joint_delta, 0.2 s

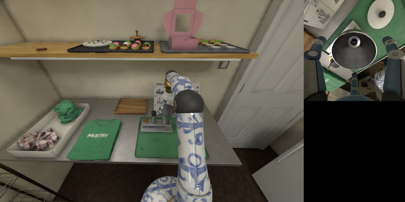R joints 6 34 -3 70 2 76 165, 595 -73 207, 0 0 -100, -99 -11 0, 142, tips 0 -82 146, 70 41 147, -71 41 146. Torso joints 523. Base. Camera 26 137 722, 79 -13 -60, -16 -99 0

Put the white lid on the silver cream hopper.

R532492508480494528407500t500505500i497498500m504498500 B500500500
